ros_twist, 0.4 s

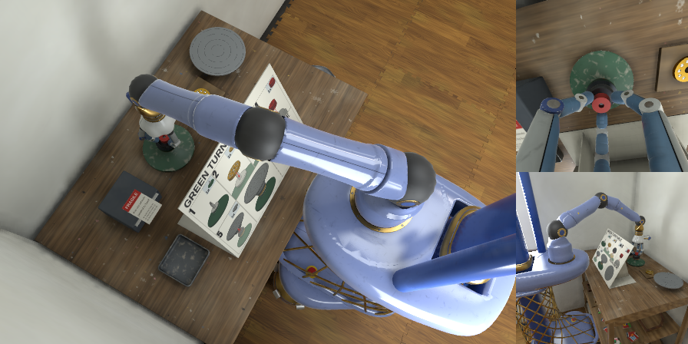R 639 93 92, 0 0 -100, -67 -74 0, 31, tips 0 -23 147, 21 12 147, -20 12 147. Base. Camera 228 406 1231, 12 -29 -95, -88 -48 4

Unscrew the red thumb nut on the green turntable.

twist: {linear: {x: -0.001, y: -0.002, z: 0.001}, angular: {x: 0.01, y: 0.00, z: -0.10}}
gripper: {position: 0.009}
thumb: {thumb_x: 0.000, thumb_y: 0.016, thumb_z: -0.008}
index: {index_x: -0.021, index_y: -0.014, index_z: -0.012}
middle: {middle_x: 0.020, middle_y: -0.013, middle_z: -0.012}
cmd_vel: {linear: {x: 0.000, y: 0.000}, angular: {z: 0.000}}
